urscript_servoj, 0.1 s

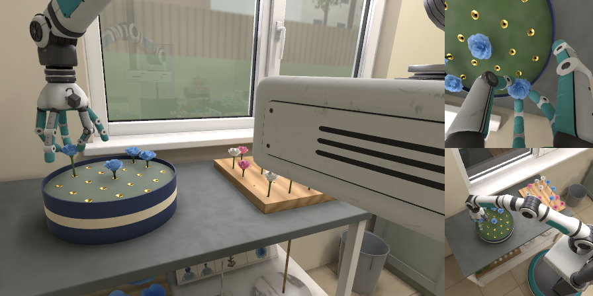R joints -24 64 54 -1 62 -16, 714 289 167, 1 -1 -100, 77 64 0, 38, tips 0 -26 147, 89 -30 145, 16 23 147, -16 22 147, -89 -29 145. Torso joints 767. Base. Camera 8 370 347, 76 -59 -28, -61 -79 3
servoj([-0.4180, 1.1153, 0.9388, -0.0096, 1.0797, -0.2751])
rq_move(193)
set_thumb([0.000, -0.026, 0.147])
set_index([0.089, -0.030, 0.145])
set_middle([0.016, 0.023, 0.147])
set_ring([-0.016, 0.022, 0.147])
set_little([-0.089, -0.029, 0.145])
set_torso([0.767])
set_base([0.000, 0.000, 0.0000])

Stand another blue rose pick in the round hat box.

servoj([-0.4182, 1.1239, 0.9358, -0.0095, 1.0739, -0.2750])
rq_move(217)
set_thumb([0.001, -0.019, 0.144])
set_index([0.090, -0.029, 0.145])
set_middle([0.012, 0.014, 0.144])
set_ring([-0.013, 0.018, 0.145])
